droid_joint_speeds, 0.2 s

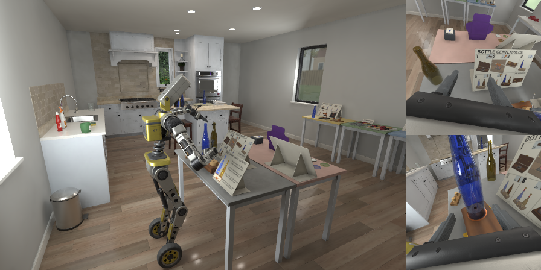R joints 19 41 -47 106 102 -34 114, 399 -16 161, 23 93 -29, 97 -24 1, 85. L joints 53 74 -44 121 56 -54 -147, 525 285 367, 82 -20 -54, -27 -96 -4, 67. Torso joints 447. Base. Camera -366 -1578 777, 40 88 -26, 91 -42 0

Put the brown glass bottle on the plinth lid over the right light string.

[0.00, 0.00, 0.00, 0.00, 0.00, 0.00, 0.00, 0.23, -0.21, -0.16, -0.05, -0.53, -0.82, 0.19, 0.46, 0.39, 0.000, 0.000, 0.000, 0.00]
